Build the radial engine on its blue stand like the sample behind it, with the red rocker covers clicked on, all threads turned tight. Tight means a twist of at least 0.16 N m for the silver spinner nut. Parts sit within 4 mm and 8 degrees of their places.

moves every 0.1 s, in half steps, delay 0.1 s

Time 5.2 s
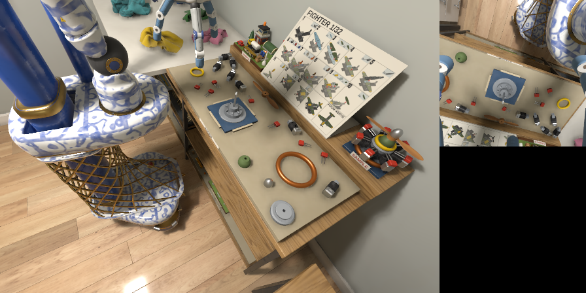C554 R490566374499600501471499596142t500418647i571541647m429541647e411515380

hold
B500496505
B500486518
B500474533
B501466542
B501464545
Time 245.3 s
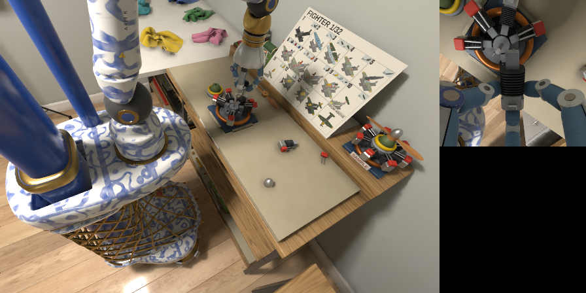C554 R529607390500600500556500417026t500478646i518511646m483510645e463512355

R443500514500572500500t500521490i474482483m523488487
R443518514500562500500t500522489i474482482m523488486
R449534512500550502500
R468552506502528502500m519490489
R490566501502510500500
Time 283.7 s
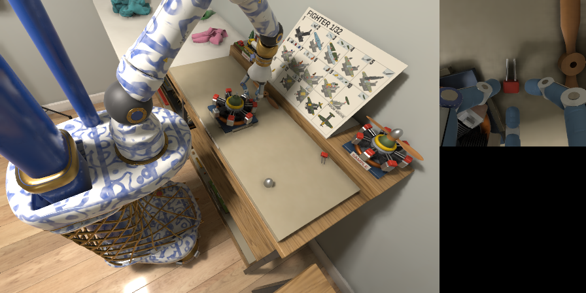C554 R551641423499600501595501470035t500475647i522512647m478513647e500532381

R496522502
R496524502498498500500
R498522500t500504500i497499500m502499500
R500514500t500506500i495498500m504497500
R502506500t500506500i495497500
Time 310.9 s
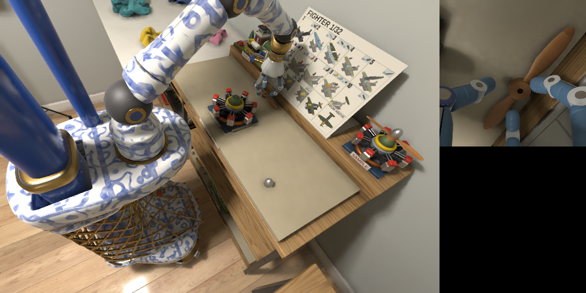C554 R565642433499600500588501547047t500469647i527516646m473516647e510543384

R506524506500510500500
R502520502t500503500i498499500m503498500
R500514500t500509500i493496500m507496500
Rt500512500i491494501m510494500
R498510498t500511500i491493501m510494500
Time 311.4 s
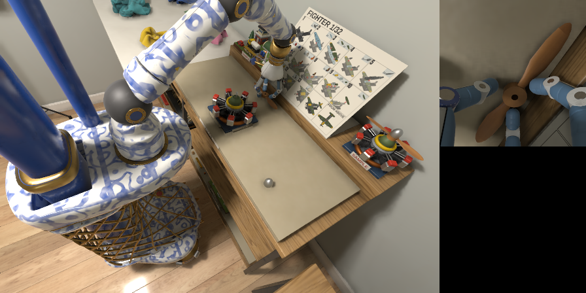C554 R566646434500600501591500542039t500474647i524516646m477514647e512546386

Rt500506500i496497500m505497500
Rt500500499i495496499m504497499
Rt500505498i496496498m505496497
Rt500509496i492494496m509493495
Rt500512495i490493495m511492494
R500500500i491493495
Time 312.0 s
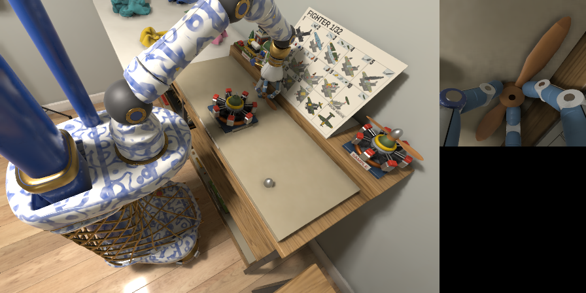C554 R566647434499600500591501542026t500479647i517511647m483511647e512546386

hold
Rt500510496m510492495
hold
R500496500
R500482500
R498462498
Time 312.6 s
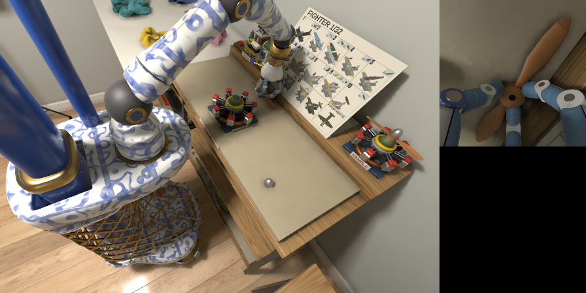C554 R566646434499600500591501542025t500479647i517511646m483511646e512546386

R485440487
R470426474500498500500
R455426461500496500500i492492496m509491495
R443432450500496502500
R434440443500496502500
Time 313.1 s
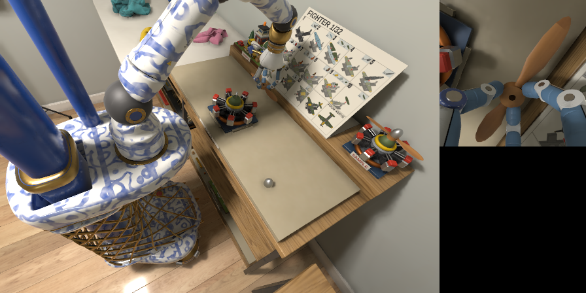C554 R558629427500600501590500543025t500479647i517511646m483511646e504534380

R428448441500496502500
R426456438498496502500
R426462436498496502500
R426472436498496502500
R430482439500496502500
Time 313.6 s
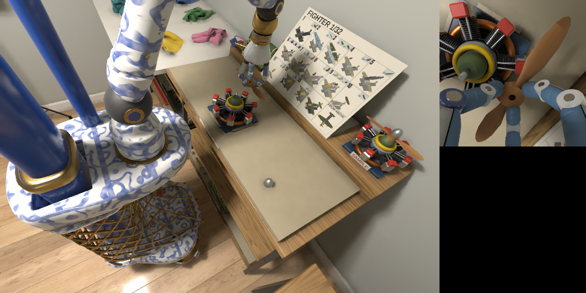C554 R539617410500600501588499547025t500479647i517511646m483511646e484518367

R445498454
R464508469
R483508485498500502500
Ri493492496m509490495
hold
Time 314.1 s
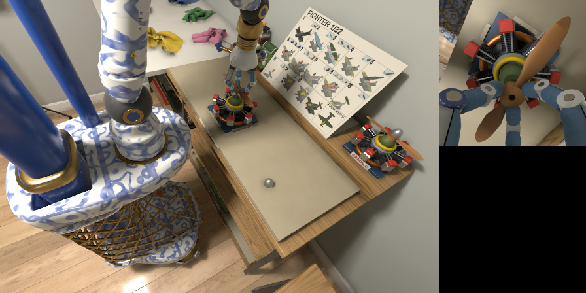C554 R528617401500600501588500548025t500479647i517511646m483511646e471514360

hold
R502510500t500516493i486489492m514487491
R502518502t500522489i480486487m520483486
R502520502i480485487m521483486
R500518500
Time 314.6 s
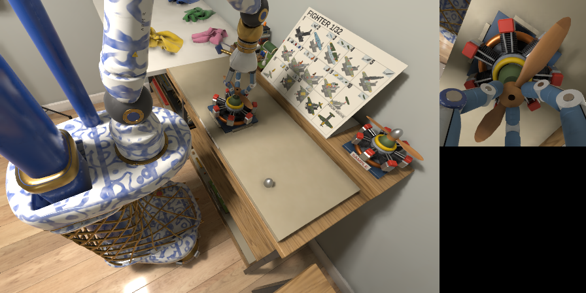C554 R529619401499600500588500548024t500479647i516510646m483510646e473514361

R500518498
R500520500
hold
R500514500
hold
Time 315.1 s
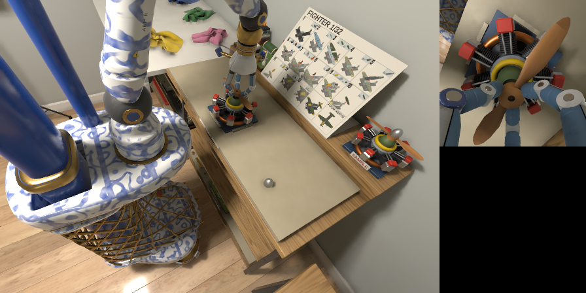C554 R529621402500600500588500548024t500479647i516510645m483509646e474514361

Ri482486489m520484487
Rt500517492i487489492m515488491
R500506500t500506498i495496498m505495498
R500502500t500499500i501500500m500500501
R500500500t500499500i501500500m499500500
Rt500499500i501501500m499501500
R498490498t500498499i502501500m498501499
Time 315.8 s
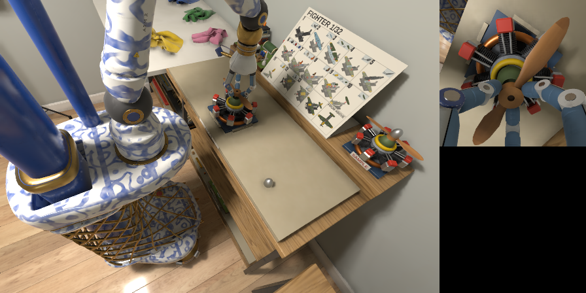C554 R529621402499600500588500548028t500476647i517511645m482511646e474514361

R498478498t500504498i500499500m502499499
R498476498t500508497i495496498m508495497
R500484500t500512496i489493495m512493495
R500492500t500510496i489493494m512493494
Rt500499502i502501503m498501503
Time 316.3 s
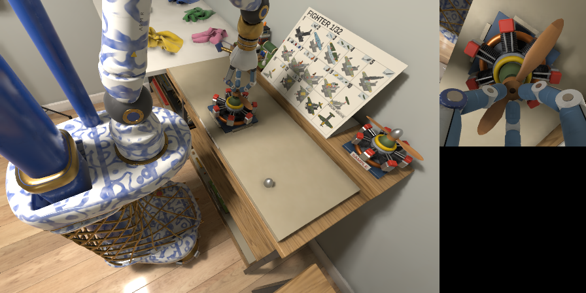C554 R529617401499600500588500548011t500485644i512507643m490506643e472514360

Rt500497504i504502505m496502505
Rt500498504i504502505
R500506500t500499501i501501501m499501501
R500512500t500505498i493496497m507496497
R500514500t500502500i498499500m501500500
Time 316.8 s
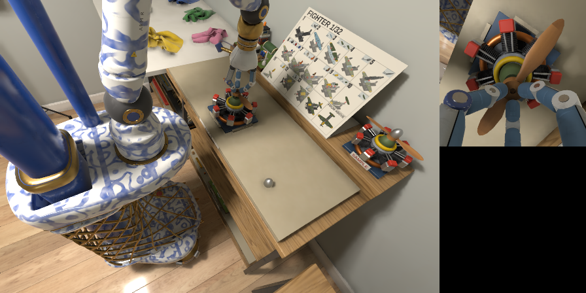C554 R529617401499600500588500548015t500484647i513508646m488507646e472514360

R500514500t500504499i496498499m503498499
R500516500t500507497i494496497m506496497
R500522502t500510495i491494494m509495494
R500526502t500509496i493496496m508495496
R502528500
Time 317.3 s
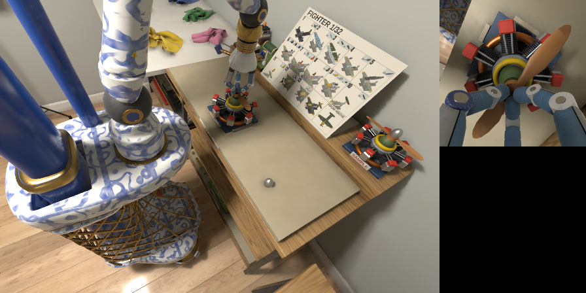C554 R528619401500600500588500548003t500487645i507506643m495502642e473514361

R504532500i494494497m505498498
R504536500t500508496m505499497
hold
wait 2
R506526500
R506518500
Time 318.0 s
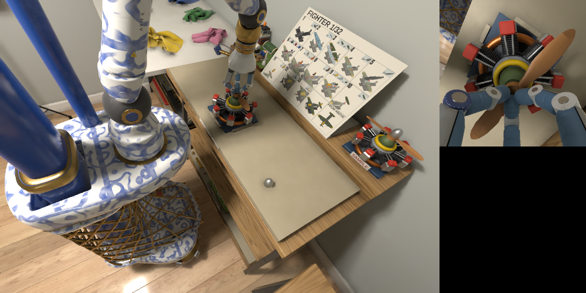C554 R528620401500600501587500549002t500488644i507507641m496501641e473514361

R506512500
R504506500
R504500500
R504496500
R504500500i494495497
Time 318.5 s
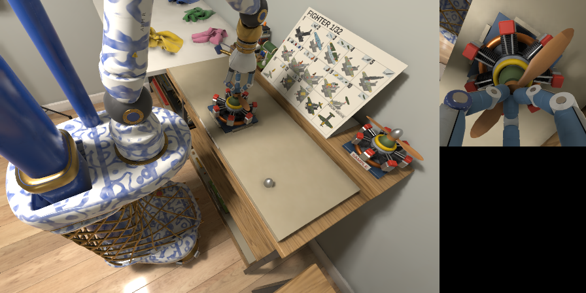C554 R528619401499600500588501548001t500487645i507505643m496500641e473514361

R504508500
R504514500
R504520500t500508497m505500498
R504526500
R506530500
